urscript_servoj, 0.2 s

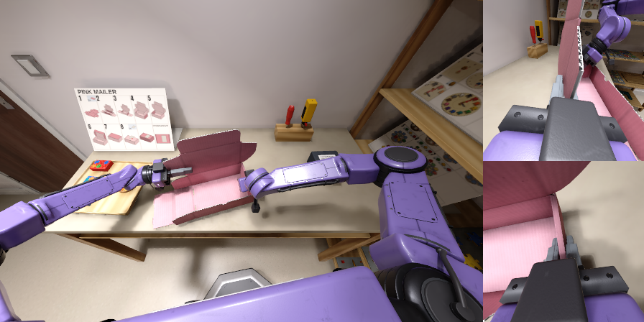R joints 88 44 72 124 -116 -82 111, 489 -99 37, 58 7 -82, 12 -99 0, 15. L joints 87 55 64 88 34 -66 -113, 529 121 125, 6 -100 -5, -99 -5 -14, 7. Torso joints 705. Base. Camera 125 -13 617, 63 -11 -77, -17 -99 0
servoj([1.5311, 0.7641, 1.2501, 2.1641, -2.0287, -1.4305, 1.9331]) # right
rq_move(214) # right
servoj([1.5171, 0.9564, 1.1147, 1.5378, 0.5958, -1.1502, -1.9687]) # left
rq_move(237) # left
set_torso([0.705])
set_base([0.000, 0.000, 0.0000])

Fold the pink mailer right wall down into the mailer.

servoj([1.5266, 0.7629, 1.2480, 2.1546, -2.0337, -1.4172, 1.9229]) # right
rq_move(221) # right
servoj([1.5089, 0.9484, 1.1171, 1.5277, 0.6030, -1.1580, -1.9689]) # left
rq_move(254) # left
set_base([0.000, 0.000, -0.0003])
